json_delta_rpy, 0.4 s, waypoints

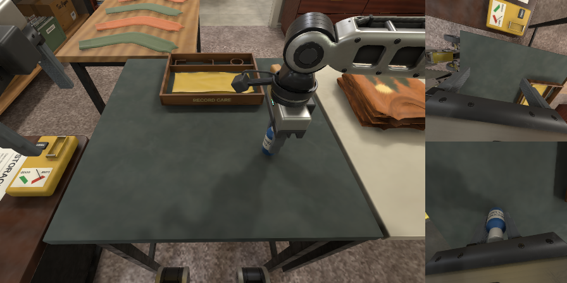R 390 -129 49, 0 0 -100, 100 0 0, 33. L 327 234 193, 14 -1 -99, 99 0 14, 110. Base. Head 0 52. Camera 116 0 391, 62 0 -78, 0 -100 0

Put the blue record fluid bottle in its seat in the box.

{"right": {"position": {"x": 42.5, "y": -4.0, "z": 37.1}, "rotation": {"roll": 0.1, "pitch": -0.2, "yaw": -26.3}, "grip": 0.00}, "left": {"position": {"x": 0.0, "y": 0.1, "z": 0.0}}, "base": {"forward": -0.1, "left": 0.0, "turn_left": 0.0}}
